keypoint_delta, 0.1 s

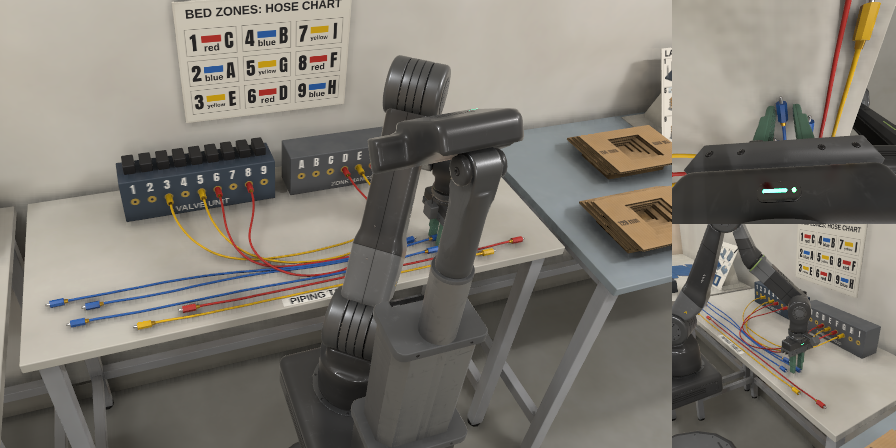R 307 992 1137, 0 100 0, 40 0 -92, 25. Base. Camera 1006, 4 65 76, 100 -6 0

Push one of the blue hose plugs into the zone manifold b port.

R500500500509500480491500520 B500500500
